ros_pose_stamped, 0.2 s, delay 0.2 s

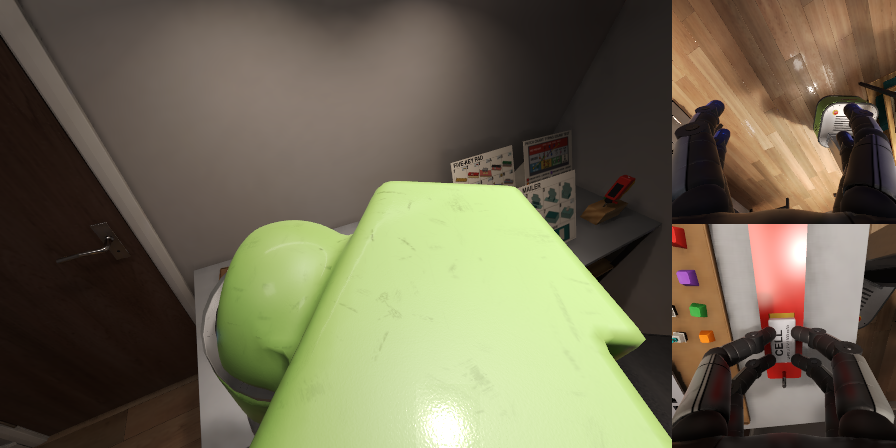R 165 -372 55, 1 0 -100, -37 93 0, 15, tips 18 -16 145, 18 16 146, -18 16 146, -18 -18 146. L 455 547 159, 0 0 -100, 0 -100 0, 126, tips 18 74 147, 18 -74 147, -18 -74 147, -18 74 147. Base. Head -85 40. Camera 39 -83 772, 7 -77 -64, -100 -9 0
right_pose: {position: {x: 0.1654, y: -0.3719, z: 0.0550}, orientation: {x: -0.187, y: 0.982, z: 0.000, w: 0.004}}
right_gripper: {position: 0.0152}
right_thumb: {thumb_x: 0.0183, thumb_y: -0.0156, thumb_z: 0.1450}
right_index: {index_x: 0.0184, index_y: 0.0156, index_z: 0.1455}
right_middle: {middle_x: -0.0184, middle_y: 0.0159, middle_z: 0.1458}
right_ring: {ring_x: -0.0184, ring_y: -0.0180, ring_z: 0.1460}
left_pose: {position: {x: 0.4551, y: 0.5473, z: 0.1594}, orientation: {x: 1.000, y: 0.000, z: -0.001, w: 0.001}}
left_gripper: {position: 0.1261}
left_thumb: {thumb_x: 0.0184, thumb_y: 0.0740, thumb_z: 0.1466}
left_index: {index_x: 0.0184, index_y: -0.0741, index_z: 0.1465}
left_middle: {middle_x: -0.0184, middle_y: -0.0741, middle_z: 0.1465}
left_ring: {ring_x: -0.0184, ring_y: 0.0741, ring_z: 0.1465}
base: {forward: 0.0000, left: 0.0000, turn_left: 0.000}
head: {pan: -1.484, tilt: 0.693}

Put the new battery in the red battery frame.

right_pose: {position: {x: 0.1653, y: -0.3716, z: 0.0412}, orientation: {x: -0.186, y: 0.982, z: 0.000, w: 0.004}}
right_gripper: {position: 0.0004}
right_thumb: {thumb_x: 0.0183, thumb_y: -0.0087, thumb_z: 0.1420}
right_index: {index_x: 0.0184, index_y: 0.0028, index_z: 0.1404}
right_middle: {middle_x: -0.0184, middle_y: 0.0020, middle_z: 0.1399}
right_ring: {ring_x: -0.0184, ring_y: -0.0028, ring_z: 0.1398}
left_pose: {position: {x: 0.4553, y: 0.5469, z: 0.1594}, orientation: {x: 1.000, y: 0.000, z: -0.001, w: 0.000}}
base: {forward: 0.0001, left: 0.0001, turn_left: 0.000}
